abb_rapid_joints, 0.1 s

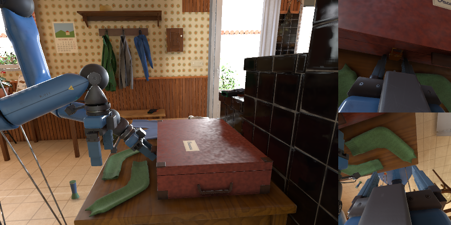R joints -22 9 101 0 -110 22, 456 -63 137, 0 0 -100, 0 -100 0, 94. L joints -16 2 80 -21 -40 31, 585 129 36, 71 5 -71, 7 -100 0, 45. Torso joints 713. Base. Camera 661 -579 388, -1 97 -24, 100 0 -2
T_ROB_R: MoveAbsJ [-22.0,9.3,101.1,0.0,-110.4,22.0], vmax, fine, tool0;
T_ROB_R: g_MoveTo 94.0;
T_ROB_L: MoveAbsJ [-15.6,2.3,79.6,-21.4,-40.3,31.0], vmax, fine, tool0;
T_ROB_L: g_MoveTo 44.8;
Set_torso [712.5];
Set_base [0.0,0.0,0.0];

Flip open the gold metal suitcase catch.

T_ROB_L: MoveAbsJ [-15.5,2.6,78.9,-21.5,-40.0,31.1], vmax, fine, tool0;
